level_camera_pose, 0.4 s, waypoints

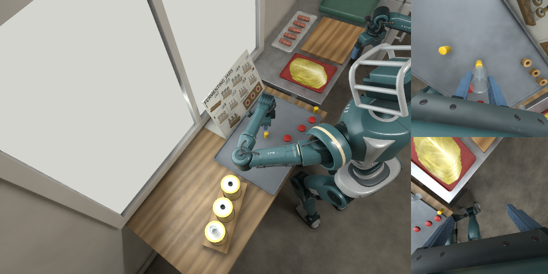R 617 1115 1030, 0 100 0, 94 0 34, 110. L 106 1260 746, 0 100 0, 9 0 100, 33. Base. Camera 1400, -14 87 48, 99 16 0
R654779508500600500594500534110 L526815437500600500509500600033 B500500500

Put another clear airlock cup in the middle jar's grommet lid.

L510802406500600500509500600023
